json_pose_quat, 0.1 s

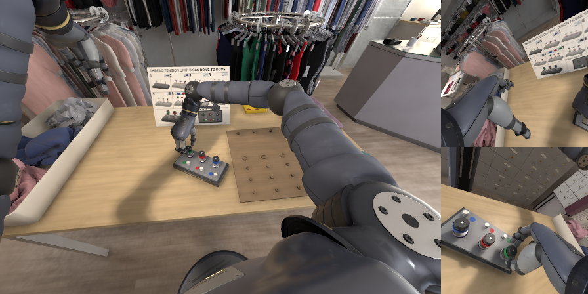R 548 -115 88, 0 1 -100, -54 84 0, 34, tips 15 22 124, 24 71 125, 6 71 125, -10 40 66, -21 39 60. L 609 47 377, 0 0 -100, -100 0 0, 96, tips 15 12 123, 21 -106 124, 4 -106 125, -13 -107 122, -28 -104 102. Base. Camera 120 -38 544, 59 -32 -74, -47 -88 0
{"right": {"position": [0.548, -0.115, 0.088], "rotation": [0.001, -0.281, 0.960, 0.003], "gripper": 0.034, "thumb": [0.015, 0.022, 0.124], "index": [0.024, 0.071, 0.125], "middle": [0.006, 0.071, 0.125], "ring": [-0.010, 0.040, 0.066], "little": [-0.021, 0.039, 0.060]}, "left": {"position": [0.609, 0.047, 0.377], "rotation": [0.000, 0.708, -0.707, -0.001], "gripper": 0.096, "thumb": [0.015, 0.012, 0.123], "index": [0.021, -0.106, 0.124], "middle": [0.004, -0.106, 0.125], "ring": [-0.013, -0.107, 0.122], "little": [-0.028, -0.104, 0.102]}, "base": [0.000, 0.000, 0.000]}

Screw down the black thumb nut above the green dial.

{"right": {"position": [0.548, -0.114, 0.088], "rotation": [0.000, -0.485, 0.874, -0.003], "thumb": [0.014, 0.022, 0.124], "ring": [-0.010, 0.040, 0.065], "little": [-0.021, 0.040, 0.059]}, "left": {"position": [0.609, 0.047, 0.378]}}
